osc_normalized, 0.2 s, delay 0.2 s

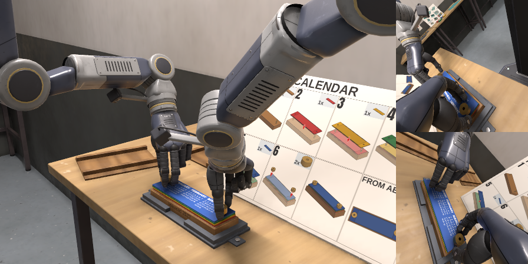R 382 -89 57, 1 -1 -100, 78 62 0, 31, tips 15 23 124, 24 69 125, 6 69 125, -10 41 62, -22 40 56. L 378 85 57, 0 1 -100, 34 94 0, 32, tips 15 -22 124, 24 -68 125, 6 -70 125, -10 -41 61, -21 -39 56. Base. Camera -85 -575 441, 61 72 -33, 76 -65 -1

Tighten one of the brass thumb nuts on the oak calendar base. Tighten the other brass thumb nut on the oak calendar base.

[-0.004, -0.003, -0.002, -0.002, -0.001, 0.618, 0.37, 0.000, 0.000, 0.000, 0.000, 0.000, 0.000, 0.000, 0.000, 0.000, 0.001, 0.000, 0.007, 0.003, -0.001, 0.007, 0.009, -0.001, 0.006, 0.008, -0.001, 0.620, 0.34, 0.000, 0.000, 0.000, 0.000, 0.000, 0.000, 0.000, 0.000, 0.000, 0.000, 0.000, 0.008, 0.004, -0.002, 0.006, 0.000, 0.000, 0.000]
